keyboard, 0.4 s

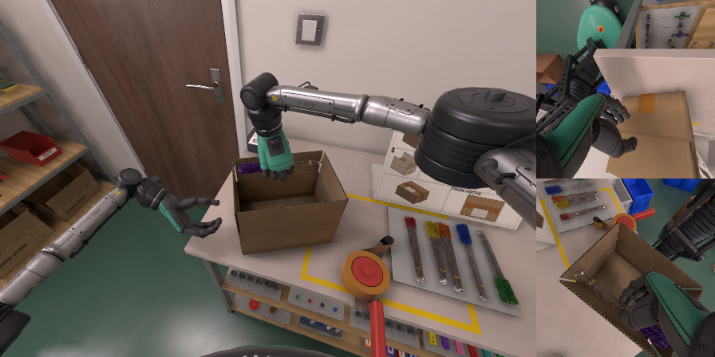R 39 409 444, 5 84 53, 30 50 -81, 11, tips 15 34 125, 21 61 125, 4 59 125, -13 56 122, -27 57 109. L -142 502 351, 99 3 16, -6 -84 54, 36, tips 15 -21 124, 21 -72 125, 4 -72 125, -12 -73 122, -28 -74 109. Base. Head 0 45. Camera 1431, 0 72 69, 100 0 0

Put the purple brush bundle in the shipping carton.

R> a1 f69 w1 x11 middle 0 1 0 little -1 0 0 L> x1
